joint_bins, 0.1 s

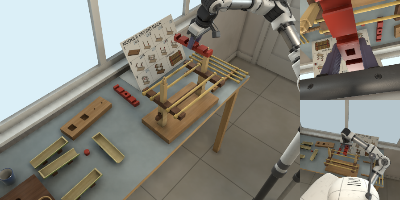R joints 13 114 -71 97 -78 100 -110, 641 323 405, 24 8 -97, -31 95 0, 33. Torso joints 679. Base. Camera -162 963 1100, 61 -32 -72, -47 -88 0

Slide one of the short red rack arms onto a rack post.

141 125 133 136 129 128 124 0 128 128 128 128
